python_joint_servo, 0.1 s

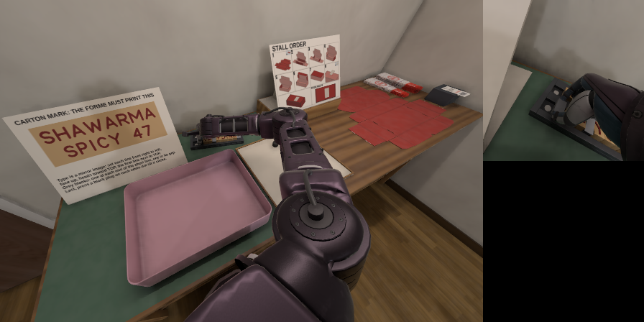R joints 70 61 -85 87 33 -50 92, 608 -356 39, 29 12 -95, 78 -61 16, 13, tips 14 21 104, 14 56 105, 6 37 53, -8 36 47, -18 35 43. Torso joints 605. Base. Head -49 49. Camera 102 -62 523, 43 -50 -75, -76 -65 0
arm.servo_j([1.215, 1.057, -1.492, 1.519, 0.584, -0.872, 1.609])
arm.gripper.move(0.013)
arm.move_thumb(0.014, 0.021, 0.104)
arm.move_index(0.014, 0.056, 0.105)
arm.move_middle(0.006, 0.037, 0.053)
arm.move_ring(-0.008, 0.036, 0.047)
arm.move_little(-0.018, 0.035, 0.043)
torso.move(0.605)
base.move(0.000, 0.000, 0.000)
head.move(-0.860, 0.849)

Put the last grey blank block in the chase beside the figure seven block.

arm.servo_j([1.259, 1.035, -1.507, 1.441, 0.765, -0.863, 1.484])
arm.gripper.move(0.000)
arm.move_thumb(0.016, 0.039, 0.099)
arm.move_index(0.016, 0.038, 0.099)
arm.move_ring(-0.008, 0.035, 0.048)
head.move(-0.858, 0.849)
